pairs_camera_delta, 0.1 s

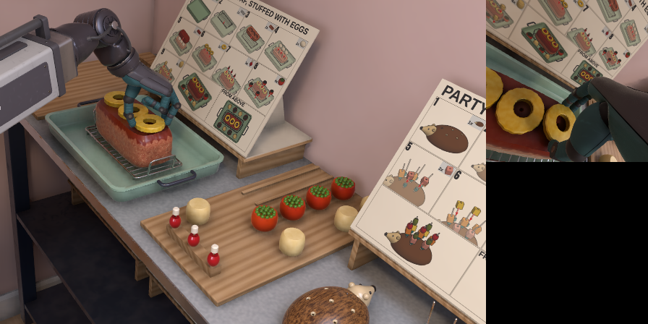R -192 -89 1291, -10 87 48, 91 -12 40, 56, tips 16 10 122, 24 81 123, 6 82 123, -8 28 64, -17 31 56. Base. Camera 731, 12 -85 -52

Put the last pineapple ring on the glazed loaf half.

position x=+0 y=+2 z=+1 rotation rx=+0.1 ry=+0.0 rz=+0.0 grip=-15 thumb thumb_x=+0 thumb_y=+16 thumb_z=-3 index index_x=-2 index_y=-13 index_z=-1 middle middle_x=+0 middle_y=-9 middle_z=-2 ring ring_x=+0 ring_y=+0 ring_z=-1 little little_x=+0 little_y=+0 little_z=+1 | base forward=+0 left=+0 turn_left=+0.0
